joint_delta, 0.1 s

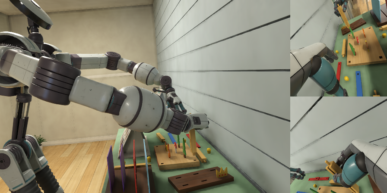R joints 87 53 -100 83 6 16 143, 804 -171 982, 1 91 -42, 100 -1 0, 18, tips 22 36 153, 30 75 155, 6 76 154. L joints 107 44 -120 74 137 -38 -61, 798 256 934, 0 0 -100, -43 90 0, 119, tips 21 14 152, 30 -130 154, 6 -130 154. Torso joints 536. Base. Camera 555 -1224 1252, 4 99 -11, 100 -5 -9

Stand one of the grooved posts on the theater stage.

R455473547476520502475485t502521494i499486495m500494497 L500500500500500500500500t500500500i500500500m500500500 B500500500
